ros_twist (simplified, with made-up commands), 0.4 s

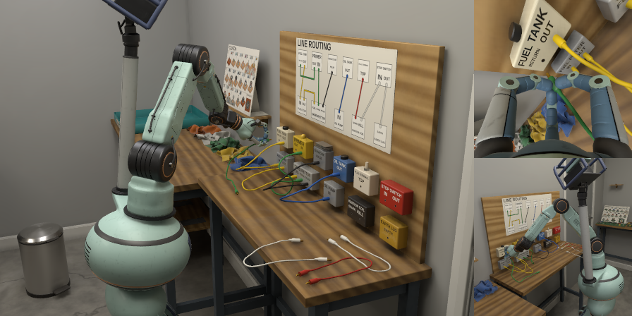R 523 369 160, 83 4 -55, -55 -2 -83, 8, tips 0 -9 131, 13 6 132, -12 4 132. Base. Camera -290 -1508 714, 33 90 -29, 94 -35 -2

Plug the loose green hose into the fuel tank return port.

twist: {linear: {x: 0.036, y: -0.009, z: -0.012}, angular: {x: -0.01, y: -0.01, z: 0.01}}
gripper: {position: 0.000}
thumb: {thumb_x: 0.000, thumb_y: 0.000, thumb_z: 0.000}
index: {index_x: 0.000, index_y: 0.000, index_z: 0.000}
middle: {middle_x: 0.000, middle_y: 0.000, middle_z: 0.000}
cmd_vel: {linear: {x: 0.000, y: 0.000}, angular: {z: 0.000}}
